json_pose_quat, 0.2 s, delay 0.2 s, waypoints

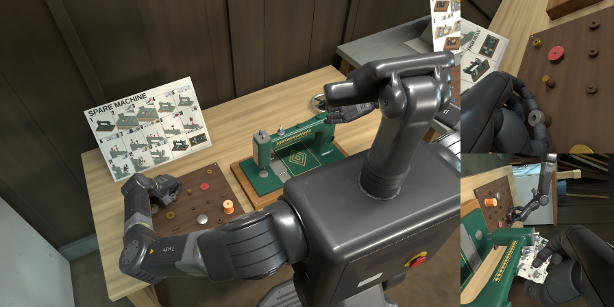R 400 -212 281, 66 32 -68, -27 95 18, 10, tips 15 29 124, 15 64 125, 6 43 75, -10 40 66, -22 39 59. L 517 336 16, 2 -2 -100, -62 78 -3, 9, tips 18 -29 106, 18 -62 108, 6 -44 63, -10 -42 57, -22 -42 51. Base. Camera -245 318 1036, 64 -18 -75, -36 -93 -8
{"right": {"position": [0.400, -0.212, 0.281], "rotation": [0.375, -0.091, 0.912, 0.138], "gripper": 0.010, "thumb": [0.015, 0.029, 0.124], "index": [0.015, 0.064, 0.125], "middle": [0.006, 0.043, 0.075], "ring": [-0.010, 0.040, 0.066], "little": [-0.022, 0.039, 0.059]}, "left": {"position": [0.517, 0.336, 0.016], "rotation": [0.005, -0.328, 0.945, -0.013], "gripper": 0.009, "thumb": [0.018, -0.029, 0.106], "index": [0.018, -0.062, 0.108], "middle": [0.006, -0.044, 0.063], "ring": [-0.010, -0.042, 0.057], "little": [-0.022, -0.042, 0.051]}, "base": [0.000, 0.000, 0.000]}

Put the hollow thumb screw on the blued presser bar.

{"right": {"rotation": [0.371, -0.091, 0.914, 0.137], "gripper": 0.011, "thumb": [0.015, 0.030, 0.124], "index": [0.015, 0.065, 0.126], "ring": [-0.010, 0.041, 0.065], "little": [-0.021, 0.040, 0.058]}, "left": {"position": [0.516, 0.336, 0.026], "rotation": [0.006, -0.327, 0.945, -0.013], "gripper": 0.000, "thumb": [0.018, -0.031, 0.104], "index": [0.019, -0.056, 0.105], "middle": [0.006, -0.045, 0.063], "ring": [-0.010, -0.041, 0.057], "little": [-0.021, -0.041, 0.052]}}
